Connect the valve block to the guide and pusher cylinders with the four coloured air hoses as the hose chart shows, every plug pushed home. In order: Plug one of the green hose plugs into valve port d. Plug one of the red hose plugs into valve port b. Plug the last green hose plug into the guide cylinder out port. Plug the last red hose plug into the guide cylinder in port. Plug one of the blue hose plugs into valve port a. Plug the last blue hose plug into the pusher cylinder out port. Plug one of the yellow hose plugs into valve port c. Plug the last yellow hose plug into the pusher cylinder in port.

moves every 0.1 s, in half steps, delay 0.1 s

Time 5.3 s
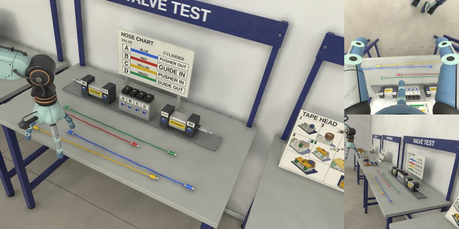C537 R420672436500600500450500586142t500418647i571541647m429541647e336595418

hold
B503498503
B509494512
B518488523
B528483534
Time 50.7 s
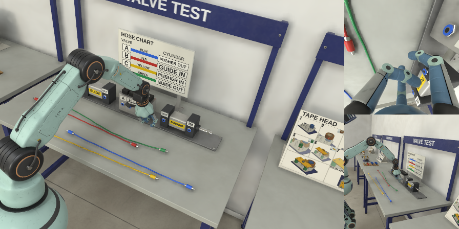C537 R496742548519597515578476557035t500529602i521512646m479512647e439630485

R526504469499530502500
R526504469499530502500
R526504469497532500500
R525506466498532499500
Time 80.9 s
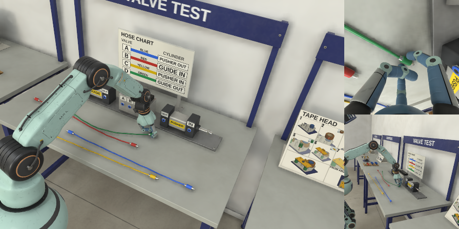C537 R499755546524597505595475519027t500525613i518510647m483509647e442639490

hold
hold
Rt500500501
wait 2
R500500500500502500500
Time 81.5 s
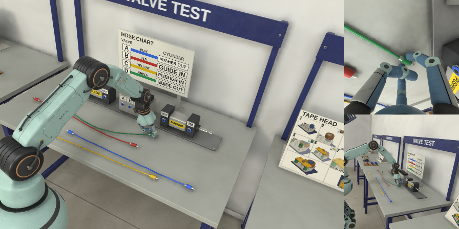C537 R499755546524597505595475519026t500525613i517510647m483510647e442639490

R499500502500506500500t500500499
R498502503500510500500t500500498
R498504503500512500500t500500499
R496504502500512500500t500500501
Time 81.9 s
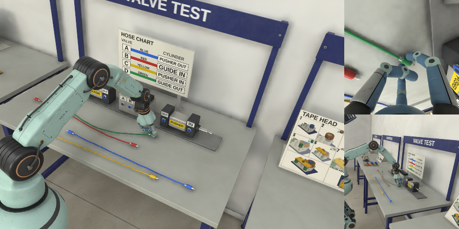C537 R499755546525597503596475513026t500525612i517510647m483510647e442640491

R496502502500510500500
R499500502500508500500
R499502502500506500500
R499502502500504500500t500500499
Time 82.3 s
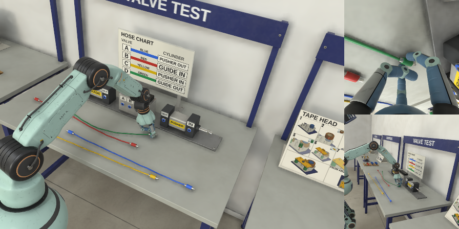C537 R499755546525597502597475507026t500525613i517510647m483510647e441640492

hold
hold
Rt500500501
Ri496498501m504498501
hold
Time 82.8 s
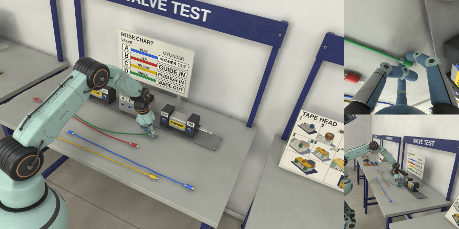C537 R498755546525597501597475506026t500525613i517510647m484510647e441640492

hold
Rt500500498i497497500m503497500
Ri497497500m503497500
Rt500500499
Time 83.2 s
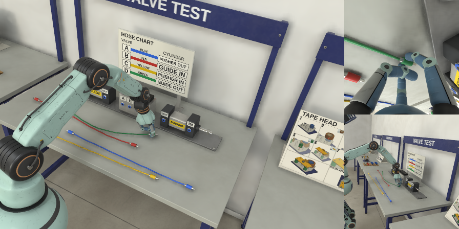C537 R499755546525597501597475506023t500525613i515509648m485509648e441640492

R500504500t500500501i497497500m504498500
Ri496498500
Ri495498499m505498499
hold
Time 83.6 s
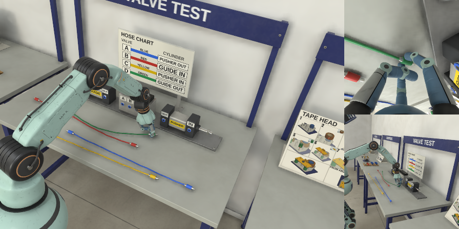C537 R499754547525597502597475506022t500525613i514507650m486507650e441640492

Rt500500499
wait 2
R500504500t500499501
R500502500
R498498499
R498494499
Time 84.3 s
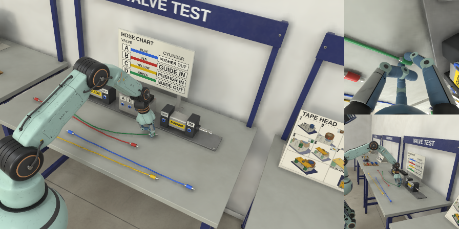C537 R499754546525597501597475506021t500524613i514507650m486507650e441640491

R500490500t500500499m505499499
R503486500
R503488500i495499499
R500490500
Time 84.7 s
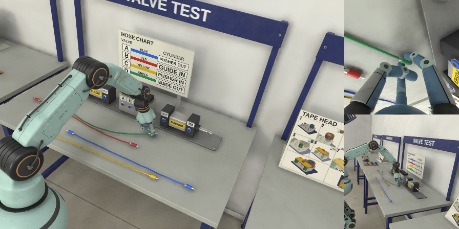C537 R499752546525597501597475506021t500524612i514507650m486507650e441639491

hold
R500496500
R500498500
R500498500
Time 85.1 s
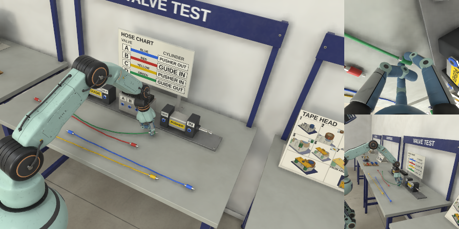C537 R499751546525597501597475506021t500524612i514506650m486507650e441638490

hold
hold
R496496502500496500500
R490490503502492501500
R484484505500486503500
